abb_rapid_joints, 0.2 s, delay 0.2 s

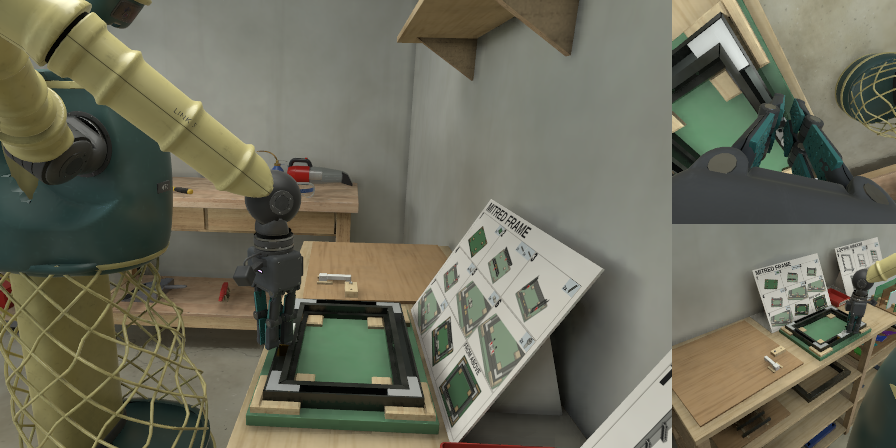R joints 145 50 10 115 -69 -50 -17, 628 -434 931, 0 0 -100, -78 63 0, 11. Torso joints 655. Camera 814 -1078 1294, -13 96 -25, 99 14 3
MoveAbsJ [144.8,50.0,10.1,115.3,-69.0,-50.1,-16.7], vmax, fine, tool0;
g_MoveTo 11.3;
Set_torso [654.6];

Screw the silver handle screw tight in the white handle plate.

MoveAbsJ [144.7,50.2,10.3,115.1,-69.0,-50.4,-18.7], vmax, fine, tool0;
g_MoveTo 23.1;
